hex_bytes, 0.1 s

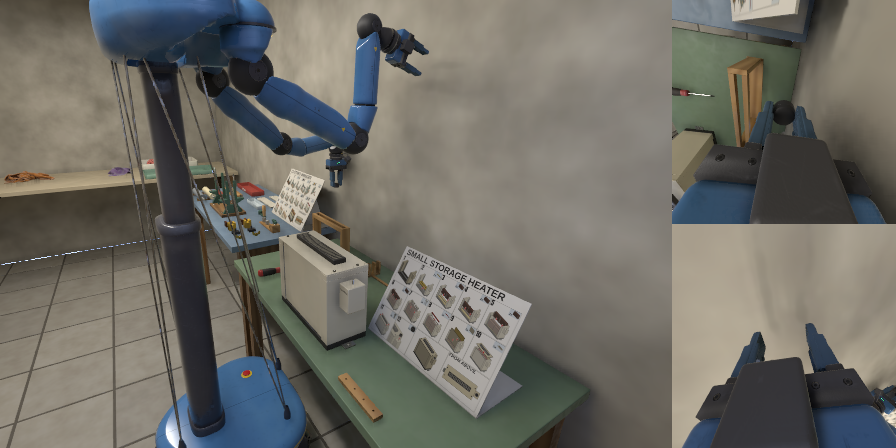R 276 -131 1275, 80 36 48, -31 93 -19, 60. L 2 380 1753, 0 100 0, 88 0 48, 31. Base. Camera 708, 0 32 95, 100 0 0

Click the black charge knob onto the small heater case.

8008008008008008005D2800800800800800800FEA7F07F0800
